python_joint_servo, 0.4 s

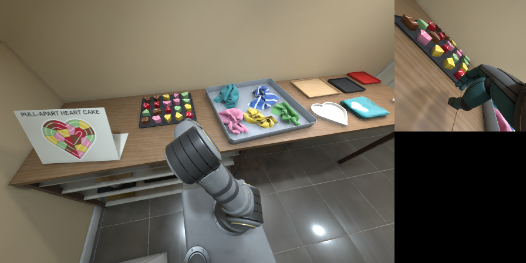R joints -71 31 -57 126 -23 -11 53, 507 114 95, 20 0 -98, 98 -1 20, 26, tips 13 20 104, 18 58 105, 4 59 105. Torso joints 581. Base. Head -10 52. Camera 13 146 696, 61 -11 -79, -17 -98 0
arm.servo_j([-1.233, 0.533, -0.993, 2.206, -0.395, -0.192, 0.924])
arm.gripper.move(0.026)
arm.move_thumb(0.013, 0.020, 0.104)
arm.move_index(0.018, 0.058, 0.105)
arm.move_middle(0.004, 0.059, 0.105)
torso.move(0.581)
base.move(0.000, 0.000, 0.000)
head.move(-0.175, 0.907)

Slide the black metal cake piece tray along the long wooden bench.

arm.servo_j([-0.957, 0.603, -0.700, 1.951, -0.462, -0.044, 0.973])
arm.gripper.move(0.019)
arm.move_thumb(0.013, 0.023, 0.105)
arm.move_index(0.018, 0.056, 0.106)
arm.move_middle(0.004, 0.057, 0.105)
